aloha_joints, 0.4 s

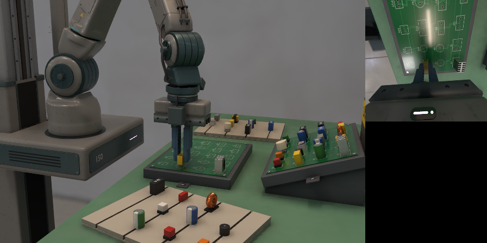R joints -7 23 -35 124 21 38 48, 428 -155 49, 0 0 -100, 100 0 0, 11. Torso joints 439. Camera 699 -937 327, -32 92 -24, 94 33 1
[-0.121, 0.406, -0.603, 2.172, 0.363, 0.664, 0.840, 0.10, 0.439]

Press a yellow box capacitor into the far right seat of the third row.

[-0.126, 0.433, -0.610, 2.178, 0.403, 0.643, 0.806, 0.00, 0.439]
